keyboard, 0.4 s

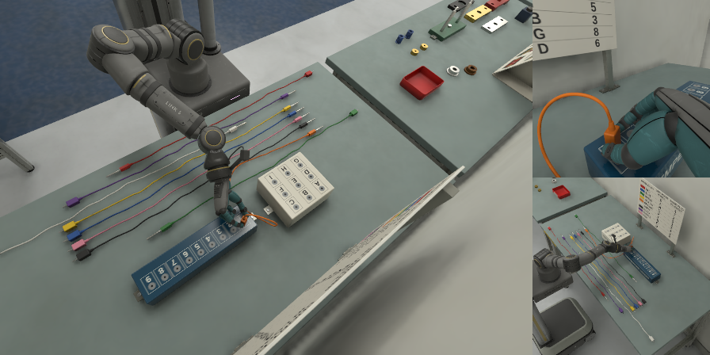R 5 679 248, 66 64 -39, -42 -11 -90, 8, tips 13 24 104, 13 53 105, 6 38 53. Base. Camera 747, 8 87 48, 100 -10 0

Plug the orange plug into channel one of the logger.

> z4 thumb 0 -2 0 index 0 3 0 middle 0 -1 3
